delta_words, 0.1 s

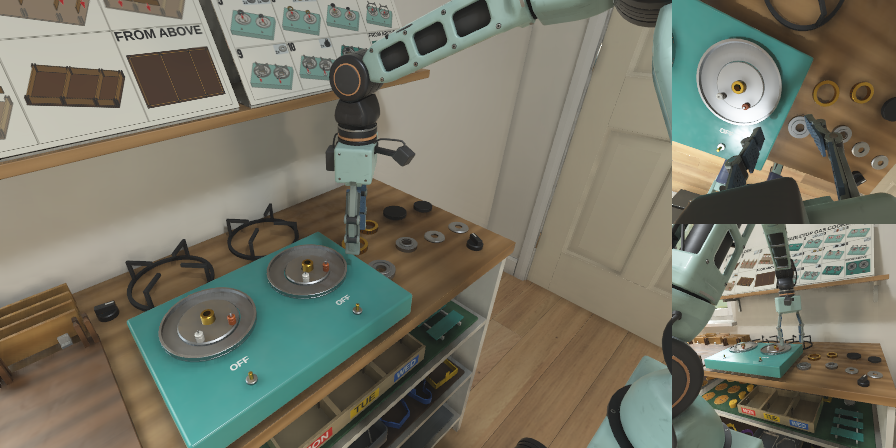R 29 395 598, 0 100 0, 19 0 98, 73. Base. Camera 1291, -1 53 85, 100 2 0

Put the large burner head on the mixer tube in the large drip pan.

R right 35 down 20 away 14 ccw 14 open 1 B500500500
